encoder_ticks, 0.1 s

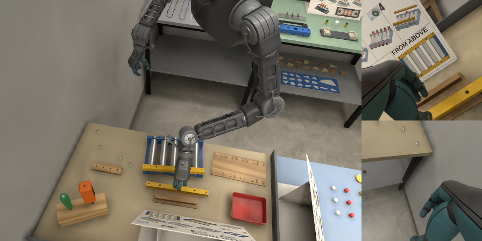R joints -17 48 -27 129 22 -79 46, 270 -231 184, -43 0 -90, 90 -1 -43, 23, tips 15 20 124, 15 73 126, 6 43 74, -10 40 66. L joints -17 22 -10 99 -20 -66 77, 393 375 83, 1 1 -100, -61 -79 -1, 25, tips 15 -27 124, 24 -67 125, 6 -67 125, -10 -40 66. Torso joints 660. Base. Camera 727 845 1211, -35 -52 -78, -87 50 6
1853,2599,1744,3519,2298,1151,2575,23,15,20,124,15,73,126,6,43,74,-10,40,66,1860,2294,1939,3175,1826,1299,2924,25,15,-27,124,24,-67,125,6,-67,125,-10,-40,66,660,0,0,2048

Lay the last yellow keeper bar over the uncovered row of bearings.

1853,2599,1744,3519,2298,1150,2575,23,15,20,124,15,73,126,6,43,75,-10,40,66,1871,2291,1938,3149,1842,1311,2918,30,15,-24,125,24,-70,125,6,-70,125,-10,-40,66,660,0,0,2048
